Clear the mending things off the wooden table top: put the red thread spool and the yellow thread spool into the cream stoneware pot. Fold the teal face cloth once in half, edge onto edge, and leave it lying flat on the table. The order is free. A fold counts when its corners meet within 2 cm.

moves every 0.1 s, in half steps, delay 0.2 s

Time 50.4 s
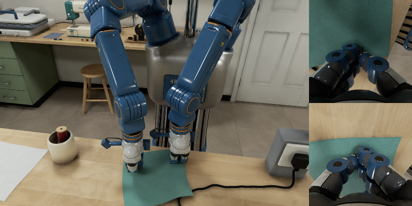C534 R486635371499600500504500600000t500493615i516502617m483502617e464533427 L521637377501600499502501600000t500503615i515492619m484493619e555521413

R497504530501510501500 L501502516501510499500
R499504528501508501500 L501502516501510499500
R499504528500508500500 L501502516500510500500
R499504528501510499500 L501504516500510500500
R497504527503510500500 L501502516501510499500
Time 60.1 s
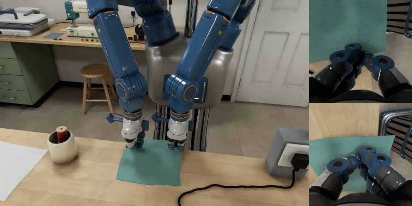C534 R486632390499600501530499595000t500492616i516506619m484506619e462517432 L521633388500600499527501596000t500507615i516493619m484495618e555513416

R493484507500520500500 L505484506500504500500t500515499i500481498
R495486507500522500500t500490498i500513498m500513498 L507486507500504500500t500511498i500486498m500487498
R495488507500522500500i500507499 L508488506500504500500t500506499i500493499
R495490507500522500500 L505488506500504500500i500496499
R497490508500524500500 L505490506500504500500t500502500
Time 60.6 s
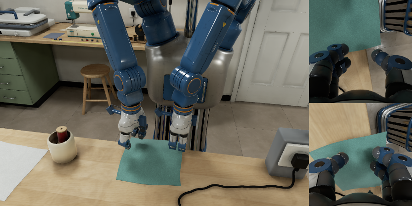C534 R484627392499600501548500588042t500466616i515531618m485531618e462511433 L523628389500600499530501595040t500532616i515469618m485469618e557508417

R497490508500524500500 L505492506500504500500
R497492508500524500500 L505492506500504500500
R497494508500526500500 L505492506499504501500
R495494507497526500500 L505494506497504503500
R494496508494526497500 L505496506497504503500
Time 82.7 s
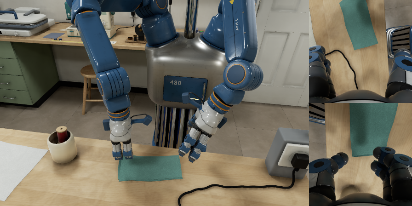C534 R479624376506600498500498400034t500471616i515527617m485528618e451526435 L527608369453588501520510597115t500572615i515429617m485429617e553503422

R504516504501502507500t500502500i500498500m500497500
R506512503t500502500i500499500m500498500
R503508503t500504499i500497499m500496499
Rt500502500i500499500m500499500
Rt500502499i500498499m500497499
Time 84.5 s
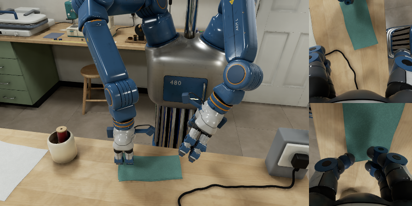C534 R479629375501600499498499400018t500479616i515520618m485520617e455529432 L527608369453588501520510597115t500572615i515429617m485429617e553503422

R500510500
R501508501
R501508501
R500510500
R500510500
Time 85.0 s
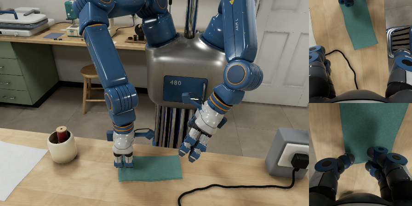C534 R478632374501600499498499400018t500479616i515520618m485520617e455531432 L527608369453588501520510597115t500572615i515429617m485429617e553503422

R500508500
R500506500
R500504500
hold
hold
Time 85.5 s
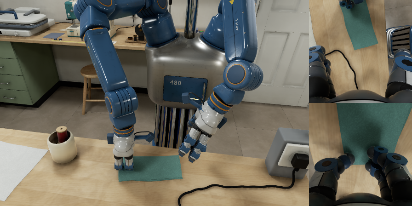C534 R478635374501600499498499400018t500479616i515520618m485520617e456533431 L527608369453588501520510597115t500572615i515429617m485429617e553503422

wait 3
R500494500
R500488500
R500480500e491494505
R501476501e491490505
R500476503
R500474503
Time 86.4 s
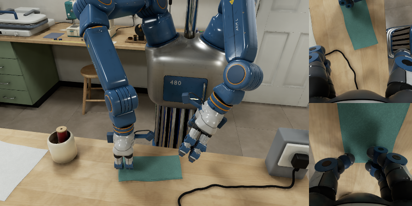C534 R478633374501600499498499400018t500479616i515520618m485520617e455532432 L527608369453588501520510597115t500572615i515429617m485429617e553502422

R500474503
R500476503
R501480504
R501482504
hold
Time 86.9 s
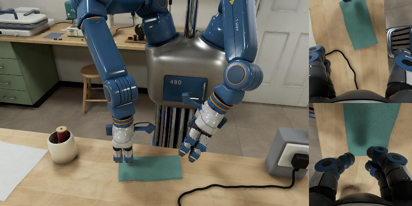C534 R478626374501600499498499400018t500479616i515520618m485520617e454527433 L527608369453588501520510597115t500572615i515429617m485429617e553502422

hold
hold
R498488504t500495500i500506500m500505501
R495478507t500489500i500511500m500511501
R493470507t500484500i500515500m500516500
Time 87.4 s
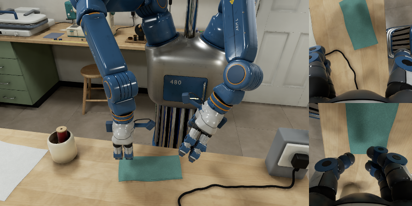C534 R479624375501600499498499400018t500479616i515520618m485520617e454526434 L527608369453588501520510597115t500572615i515429617m485429617e553502422

R491466508501500499500t500482500i500517500m500517500
R490462507t500481500i500519500m500519500
R491462508t500480500i500521500m500521500
R488458511t500480500i500522500m500521500
R485456511t500480499i500520499m500520499
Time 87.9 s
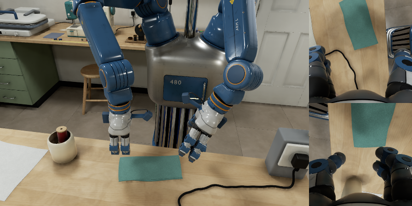C534 R476616377502600500498500400055t500459617i515537618m485538618e452519437 L527608369453588501520510597115t500572615i515429617m485429617e553502422

R485458511t500482499i500521499m500520499
R485460511t500486499i500513500m500513500e489480521
R487462509e489482521
R485466508i500503499m500504499
R487470506
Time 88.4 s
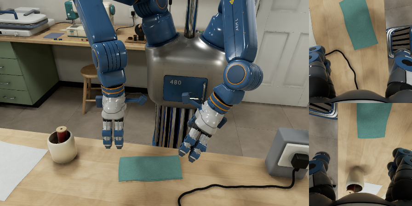C534 R473604379502600499498500400113t500432616i515568618m485567618e449511442 L527608369453588501520510597115t500572615i515429617m485429617e553503422

R491478505
R494488503i500501500m500501500
hold
hold
hold
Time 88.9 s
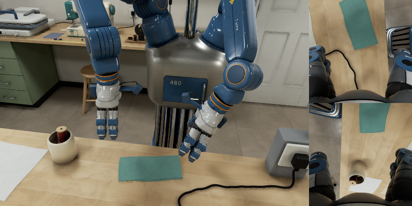C534 R470597381502600500498500400114t500428616i515570617m485571617e447507446 L527608369453588501520510597115t500572615i515429617m485429617e553503423

hold
hold
hold
hold
hold
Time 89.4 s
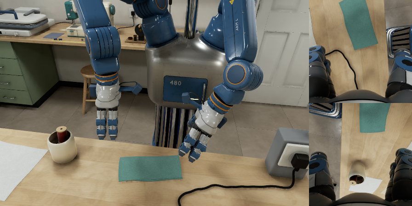C534 R470597381502600500498500400114t500428616i515571617m485571617e447507446 L527608369453588501520510597115t500572615i515429617m485429617e553503423

hold
hold
hold
hold
hold
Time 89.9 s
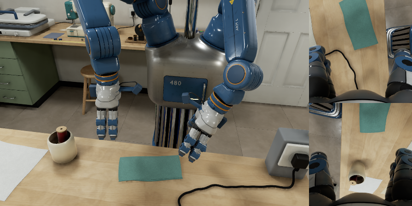C534 R470597381502600500498500400114t500428616i515571617m485571617e447507446 L527608369453588501520510597115t500572615i515429617m485429617e553503423

done
